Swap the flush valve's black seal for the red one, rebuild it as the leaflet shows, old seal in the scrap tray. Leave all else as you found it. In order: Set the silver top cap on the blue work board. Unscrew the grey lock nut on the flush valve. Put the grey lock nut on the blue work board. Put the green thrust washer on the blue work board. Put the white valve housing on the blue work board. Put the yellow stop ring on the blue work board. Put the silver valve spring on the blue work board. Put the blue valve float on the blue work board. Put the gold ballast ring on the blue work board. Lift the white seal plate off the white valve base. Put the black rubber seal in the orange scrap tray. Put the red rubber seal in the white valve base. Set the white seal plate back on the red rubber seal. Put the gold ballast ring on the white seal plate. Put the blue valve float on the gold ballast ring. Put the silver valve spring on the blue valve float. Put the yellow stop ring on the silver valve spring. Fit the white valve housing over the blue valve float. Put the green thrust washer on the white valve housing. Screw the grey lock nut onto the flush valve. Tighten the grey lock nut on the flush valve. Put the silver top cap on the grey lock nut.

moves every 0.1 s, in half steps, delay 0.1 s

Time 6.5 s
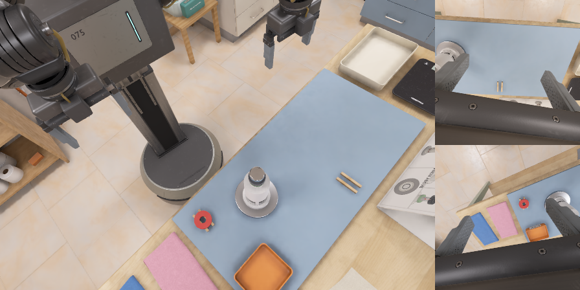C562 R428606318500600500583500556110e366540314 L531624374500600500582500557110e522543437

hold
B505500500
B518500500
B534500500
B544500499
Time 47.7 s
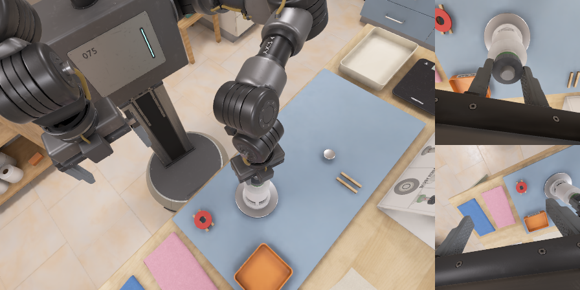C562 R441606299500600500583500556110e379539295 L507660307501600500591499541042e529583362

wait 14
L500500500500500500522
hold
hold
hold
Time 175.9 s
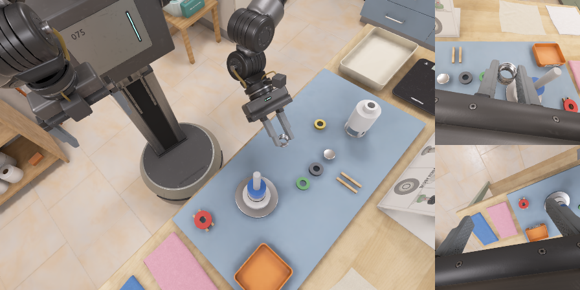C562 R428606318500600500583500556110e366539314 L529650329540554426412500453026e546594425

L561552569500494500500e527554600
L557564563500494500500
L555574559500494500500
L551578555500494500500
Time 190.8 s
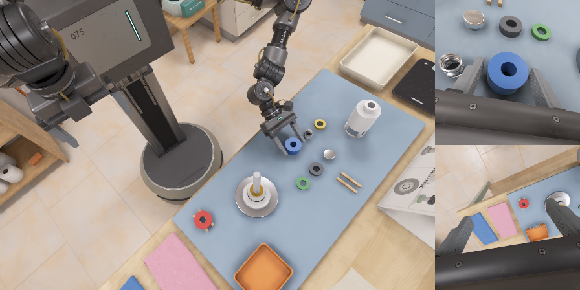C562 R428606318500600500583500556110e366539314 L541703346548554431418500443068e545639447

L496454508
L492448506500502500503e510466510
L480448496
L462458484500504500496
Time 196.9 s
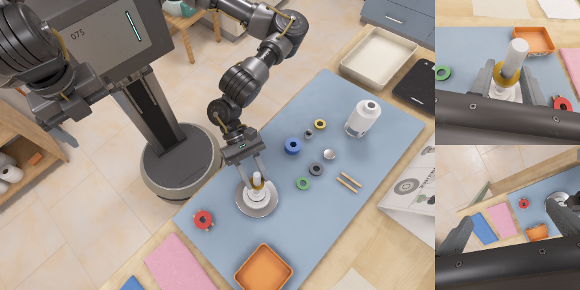C562 R428606318500600500583500556110e366539314 L507670305535554424409500459039e533631400

L500468500
L500470500
L500470500
L500470500
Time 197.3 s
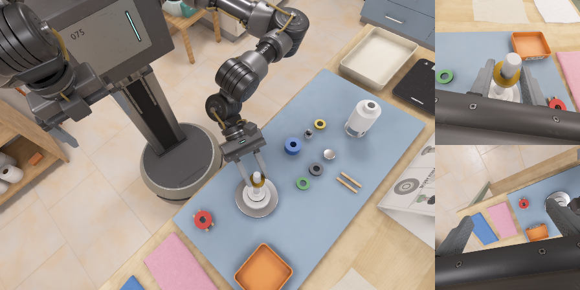C562 R428606318500600500583500556110e366539314 L507664305535554424409500459038e533627398

L500470500e498464488
L500470500e498458488
L500470500e498456490
L500470500e498458492
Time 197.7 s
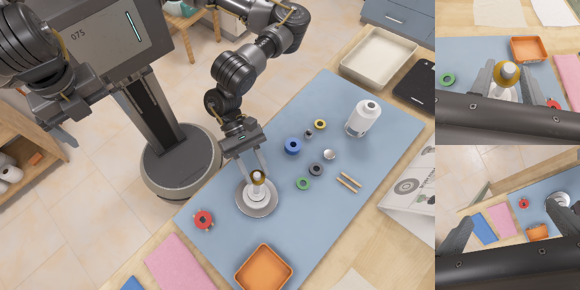C562 R428606318500600500583500556110e366540315 L507658305535554423409500459038e533620396

L500472500e498458494
L500468502e500450496
L502466504e500442500
L510468518500498500500e506438508
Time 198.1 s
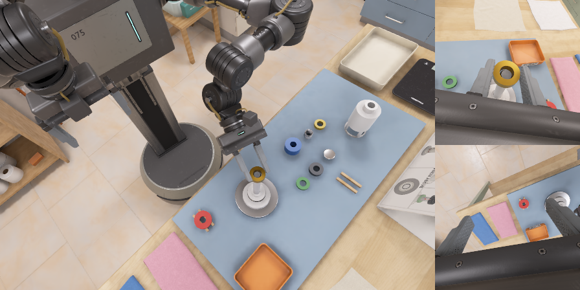C562 R428606318500600500583500556110e366539314 L507652305535554424409500459038e533611395

L520478534500494500500e510442520
Re500498498 L533488556500492500500e520434536
L545498572500490500500e524428550
L553510581502490500500e523430558
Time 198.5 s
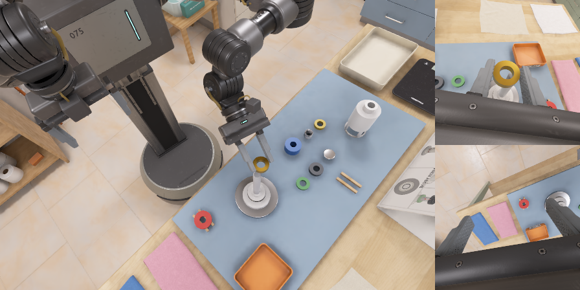C562 R428606318500600500583500556110e366540314 L512649313537554425410500455038e536599401

L555514583502488500500e523444560
L551534579502488500500e525486556
L545552568500488500500e526526548
L534576548500490500500e522556534
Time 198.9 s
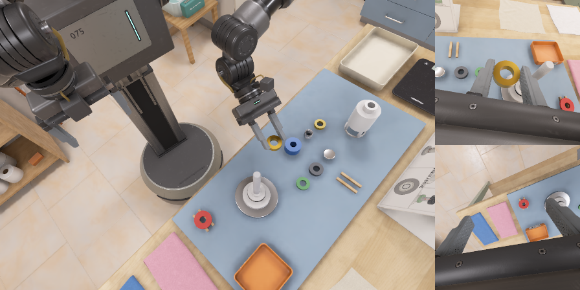C562 R428606318500600500583500556110e366539314 L522653329543554428414500449038e541594412

L520592532e520576524
L510600520500496500500e516594526
L504604516500496500500e514600532
L504598512500496500500e512588538
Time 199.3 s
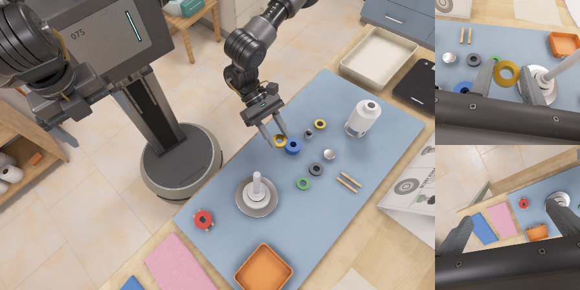C562 R428606318500600500583500556110e366540314 L526671335546555430416500445038e544611417

L500592510500496500500e508570536
L500584508e506550530
L498570504e502526514
L500566502
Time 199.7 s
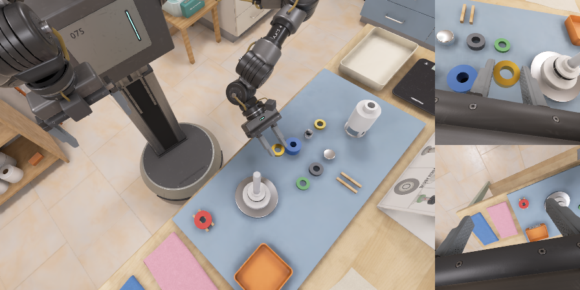C562 R429606318500600500583500556110e366539314 L526689336548555432418500443038e545622422

L498562500
L500552498e492516482
L500538496e494524490
L500524498e496526502
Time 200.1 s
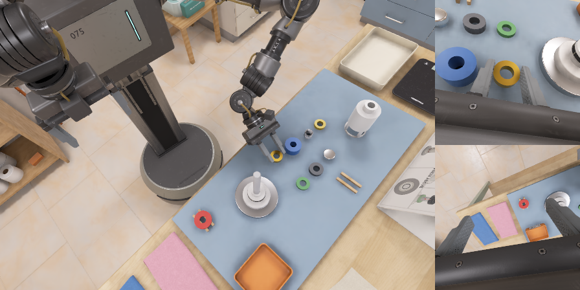C562 R428606318500600500583500556110e366540314 L526701336548555431418500443038e544625419

L498512500e498520504
L498506502e498510502
Le500504500
hold
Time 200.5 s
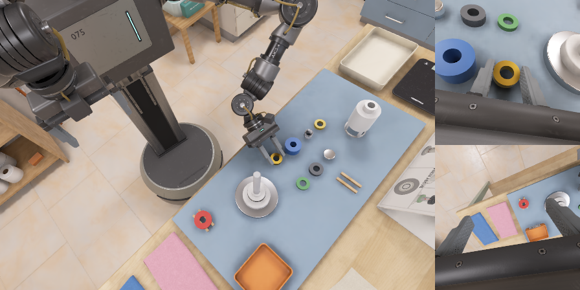C562 R428606318500600500583500556110e366539314 L526704337547555431418500443038e543628420

hold
hold
L500502500e498506502
L498506500e498512502
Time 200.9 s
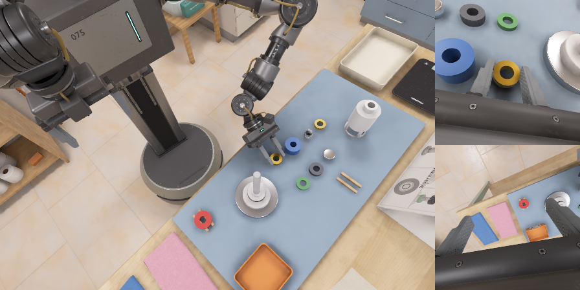C562 R428606318500600500583500556110e366539314 L526704336547555431418500443038e543628420

L498506500e498512502
hold
hold
hold
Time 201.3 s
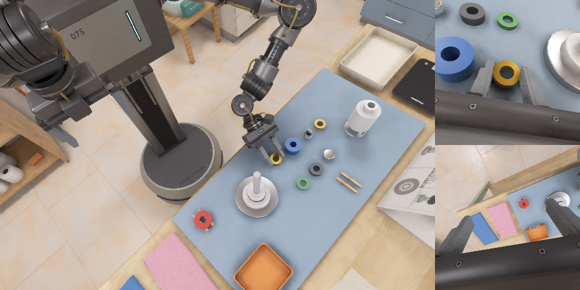C562 R428606318500600500583500556110e366539314 L526704336548555431418500443038e543629420

L500504500500500500516
hold
hold
hold
hold
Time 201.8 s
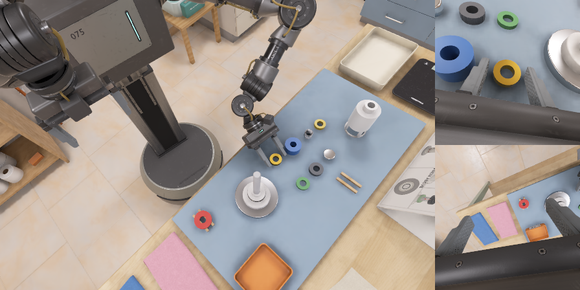C562 R428606318500600500583500556110e366539314 L526705336548554431418500443054e543629420

hold
L498486504
L496472506
L494456506
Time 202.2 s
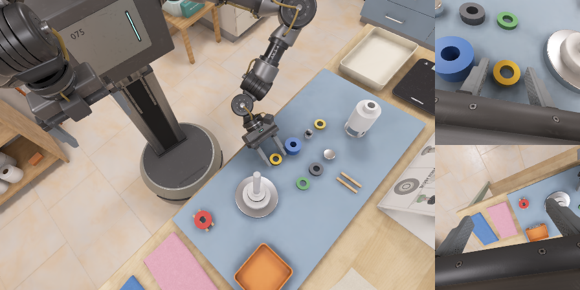C562 R428606318500600500583500556110e366539314 L526702337548555431418500443054e544629421

L488448502500500500503
L474450490500504500500
L458460476500510500500
L440472457500514500495
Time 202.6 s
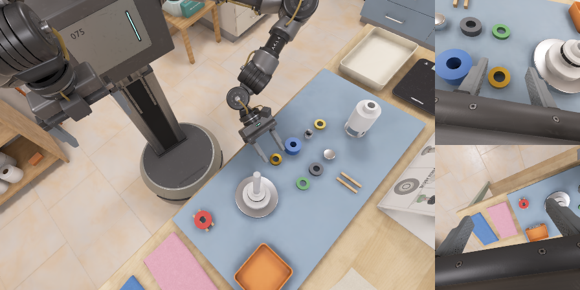C562 R428606318500600500583500556110e366539314 L521693335546554430416500446057e544630424

L431478445500518500500e479514448
L431484441500518500500e477510442
L439484441500516500500e477506444
L455492448500512500500
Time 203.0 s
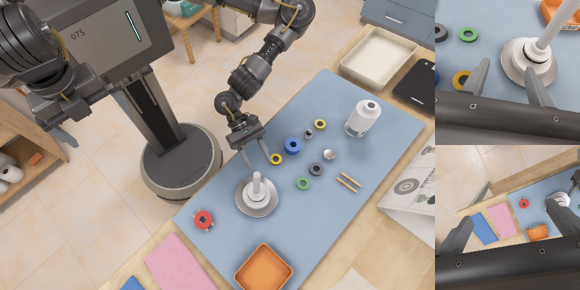C562 R428606318500600500583500556110e366539314 L509690324537554425410500455053e540632414

L472496452
L488500454
L496502452500502502503
L500506458
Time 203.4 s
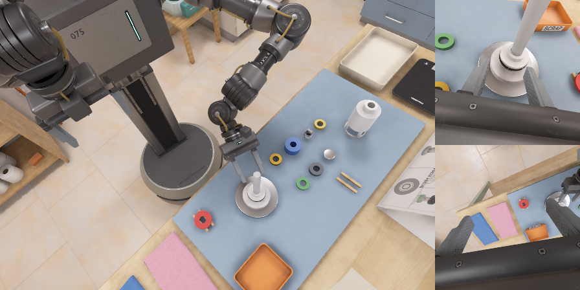C562 R428606318500600500583500556110e366539314 L505690315535555424409500458053e536633406

L502504466500500500500
L500502482500500500496
L500500494
hold
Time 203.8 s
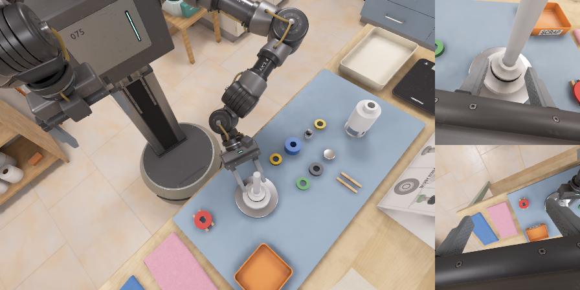C562 R428606318500600500583500556110e366539314 L505690310535555424409500459052e535633404

hold
hold
hold
L504500490500500500496
L508502478
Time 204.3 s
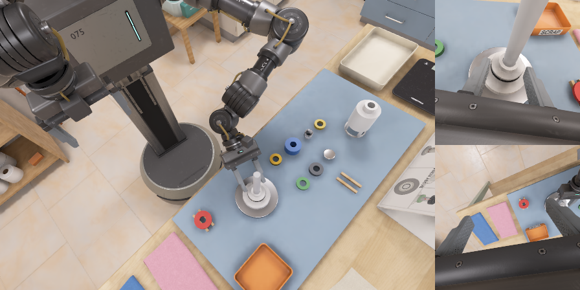C562 R428606318500600500583500556110e366539314 L506690310535555424409500459048e535633404

L510502472
L508502476
L504500484
hold
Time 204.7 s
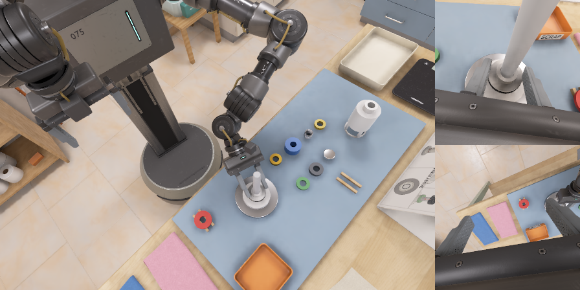C562 R428606318500600500583500556110e366539314 L507691305535555424409500458048e534632401

L500500500500500500503
L500500502500500500496
hold
hold
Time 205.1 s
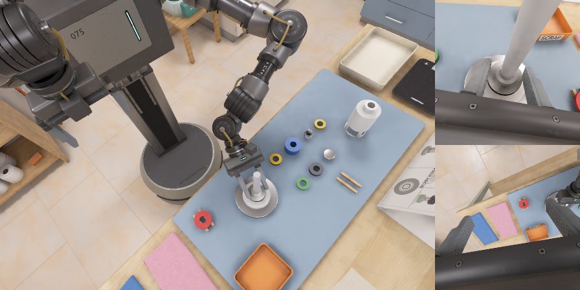C562 R428606318500600500583500556110e366539314 L507691305535555424409500459044e534632401

L500500500500500498496
hold
L498500500500500500496
hold
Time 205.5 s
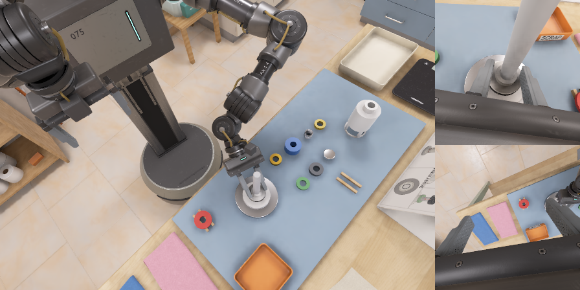C562 R428606318500600500583500556110e366539314 L507691305535555424409500458036e534632401

L500500500500500500496
hold
L500500500500500500496
hold
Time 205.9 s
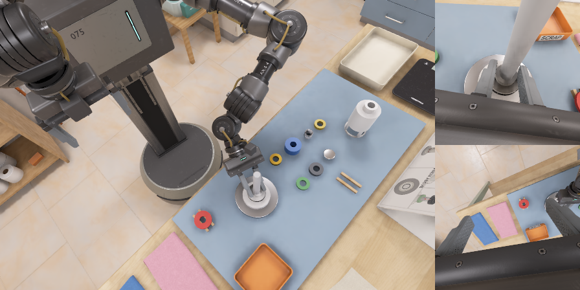C562 R428606318500600500583500556110e366539314 L507691305535555424409500458031e534632401

L500500500500500500496
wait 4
L500494500
L498490500
L498486500
L498486500
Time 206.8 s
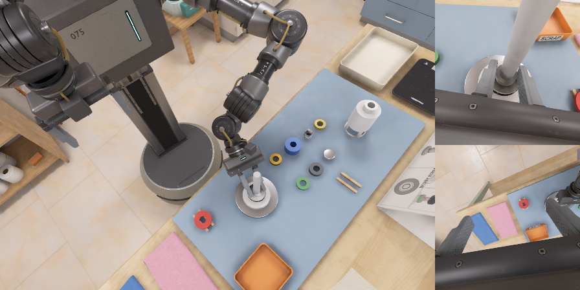C562 R428606318500600500583500556110e366539314 L507690305535555424409500459031e534632401

L500484500
L500484502
L500476502
L500470502
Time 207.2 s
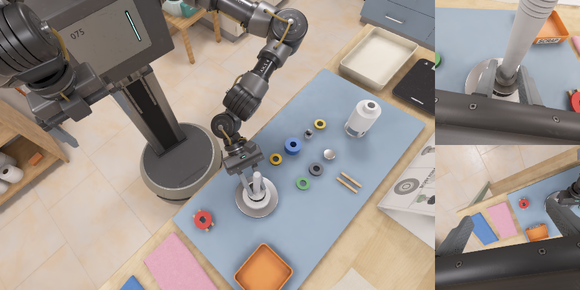C562 R428606318500600500583500556110e366539314 L507687305535555424409500459031e534631401

L500466500
L500466500
L498466500
L498466500e498482490
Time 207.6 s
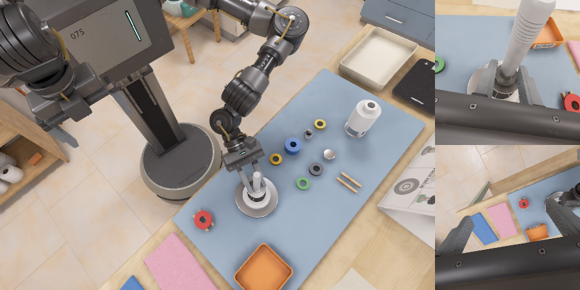C562 R428606318500600500583500556110e366539314 L507680305535555424409500459031e534629401

L500468500
L500466500500500500506
L500468502
L500466500
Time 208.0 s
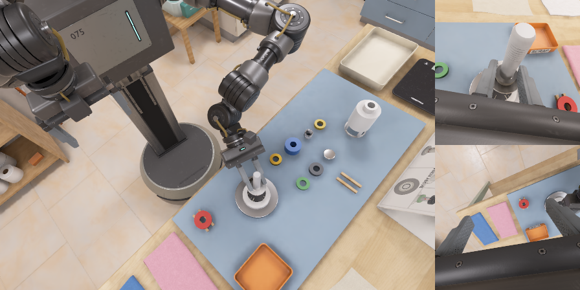C562 R428606318500600500583500556110e366539314 L507674305535555424409500459030e534626399

L500468500
L500466500
L500468500
L500466502
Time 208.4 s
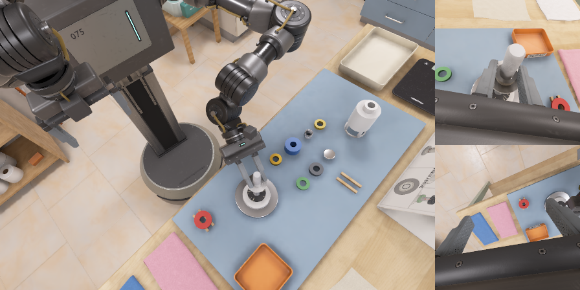C562 R428606318500600500583500556110e366539314 L507668305535555424409500459030e534623398

L500466502
L500466500
L500464502
L498464502
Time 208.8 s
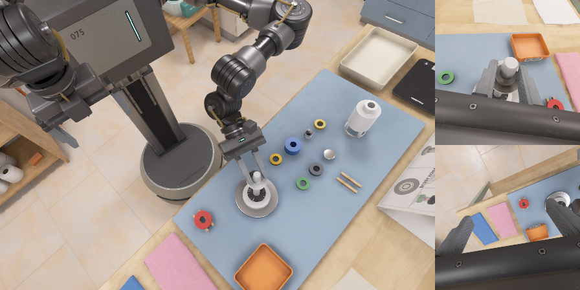C562 R428606318500600500583500556110e366539314 L507661305535555424409500459030e533618396

L498466502e498458490
L498468502e496444492
L498468502e496436494
L498468502e496440494
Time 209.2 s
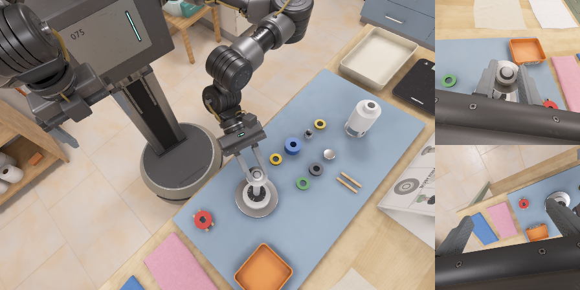C562 R428606318500600500583500556110e366539314 L507655305535554424409500458030e533609395

L496468502e494446496
L498472502e494456498
L500480500e496472498
hold
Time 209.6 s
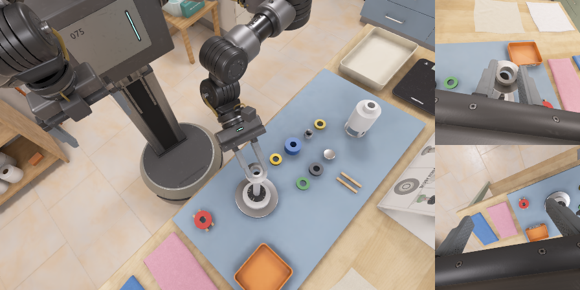C562 R428606318500600500583500556110e366540314 L507649306535554424409500459030e532600394

hold
L500502500
hold
R500504498500492502500e502496504 L506500506
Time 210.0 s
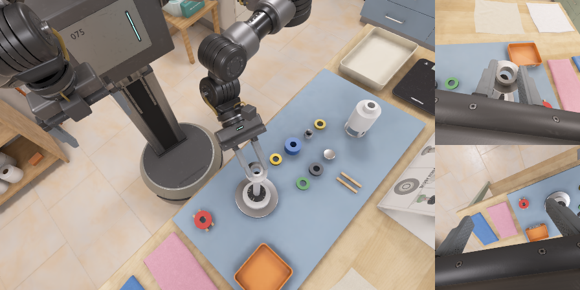C562 R428606318500600500583500556110e366539314 L507649305535555424409500458030e532600394

R502512496500478504500e506490512 L516498514
R506520492500464504500e508484522 L530498524
R510524492502458506500e512480530 L544498534
R508524490502458506497e514482528 L552498541
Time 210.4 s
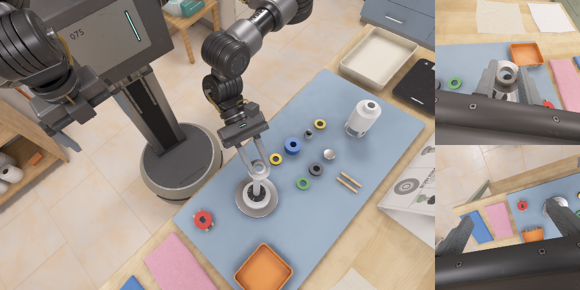C562 R429609317498600500572502569110e368537318 L511649308535555424409500458030e536601400

R508524490502458506500 L554498543
R506524488500458506500 L554498543
R506526488500458506500 L556496541
R506526488500458506500 L558496541
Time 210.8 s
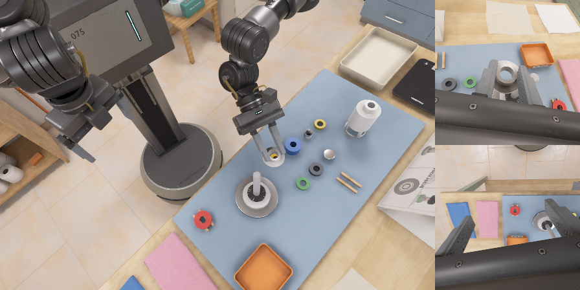C562 R431614315493600500549504587107e372536320 L521648317535555424409500458030e543603414

R506526488502458506500 L558496543
R508526488502456506500 L558496545
R508526488502456506500 L558498545
R508526488500458506497e524502510 L556498543
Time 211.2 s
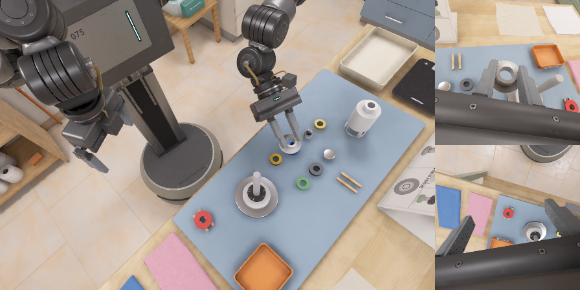C562 R432619312489599498522504597107e377538320 L532647325535555424409500458030e548605429

R506526488500458506500e522500512 L554498541
R506524488500458506496 L548496536
R508524490502458506500 L538498530
R508524488502458506500 L524498520
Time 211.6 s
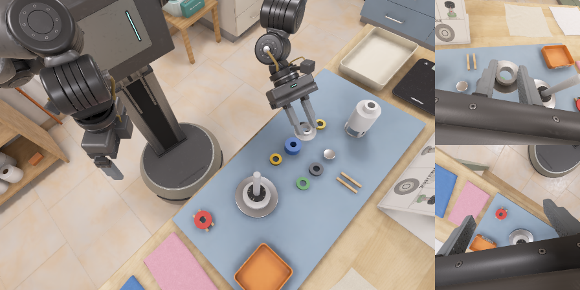C562 R434624310486599495494504600103e381538322 L542647333535555424409500458030e550607441

R510524488502456506500
R510524490500458506500
R510526492500458506503
R510526494500458506497 L500500500
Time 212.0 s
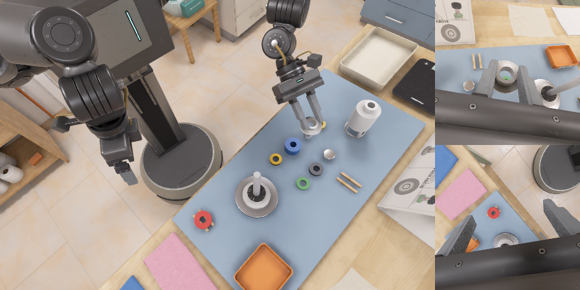C562 R436629308483598492465502594103e386540324 L544647334535555424409500459030e550607443

R510524494500458504500
R514528492496458504500
R516532492492458504500
R520536494488460504497
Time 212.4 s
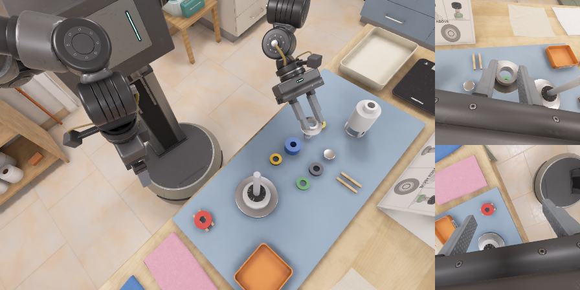C562 R438634307483598486440501580100e391541325 L544647335535555424409500459030e550607443

R522536496484460504507e530518502
R522536496484460504500e528522496
R524536496484460504500
R524536498486460504497
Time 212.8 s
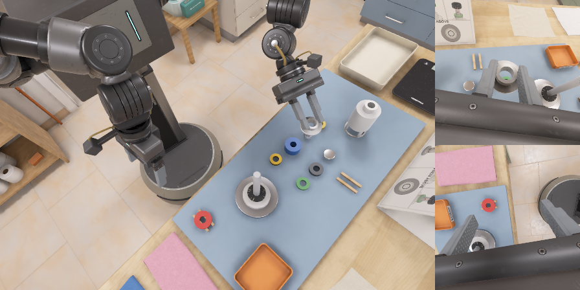C562 R443641306486595472420506560097e397545326 L544647335535555424409500458030e550607443

R526534500486460502500
R526532502486460502506e526518502
R528534502484460502500e526530490
R528534502486460504500e526534488
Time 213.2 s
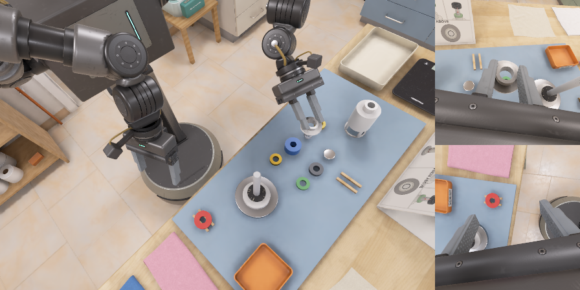C562 R448648306494591460407509536093e402549326 L544647335535555424409500459030e550607443

R528534502486460504500
R528534504486460504497e526528498
R530534504484460502500e524534490
R530534504484458502500e524536490
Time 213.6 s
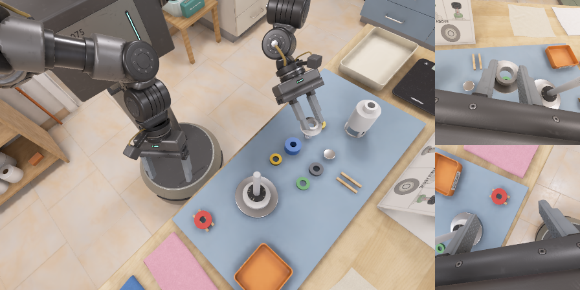C562 R453655307503587451401509509090e407555325 L544647334535555424409500458030e550607443

R532534502484458502500e522540486
R530536504486460504497e520542484
R530534506486460504500
R530532506486460504500e518536490
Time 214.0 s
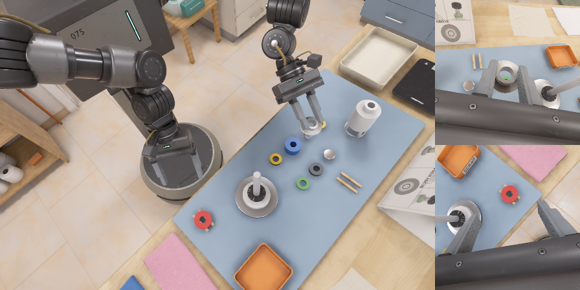C562 R460661308516582445402506481087e412563323 L544647334535555424409500458030e550607443

R530530506486460502500e514542482
R534536508486460500497e514548480
R540544508484460496500e516562476
R552552509484460492500e518576474
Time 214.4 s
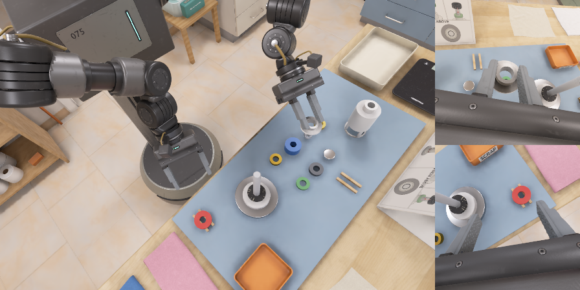C562 R466668309530577444411502455084e415572319 L544647335535555424409500459030e550607443

R564556511484462488500e514590468
R570556511484462486495e506602462 Le500492502
R572558513484462484500e496606456
R556544509488470486500e492580466
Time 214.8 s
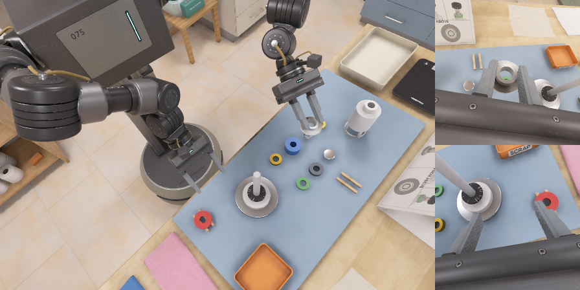C562 R478679312550568446426502433079e416590313 L544647335535554424409500459030e550606443

R530524504
hold
hold
hold
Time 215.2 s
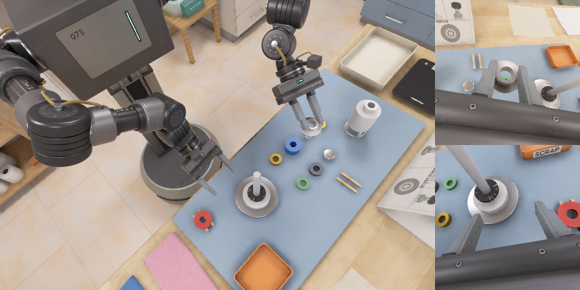C562 R484683312558563449433502426079e416595310 L544647334535555424409500459030e550606443

hold
R500502498
hold
hold
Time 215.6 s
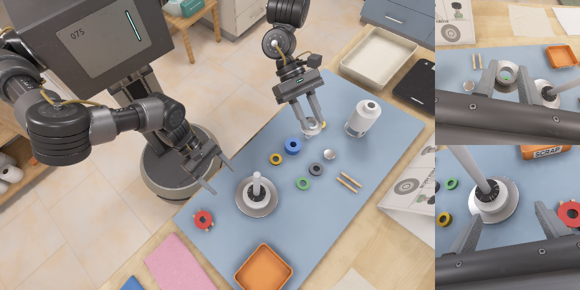C562 R484684312558563449433502426079e416596310 L544647334535555424409500459030e550606443

hold
R526522506494486494503
R550544508488472490497e486558478 L500500498
R558550503486470488500e480570472
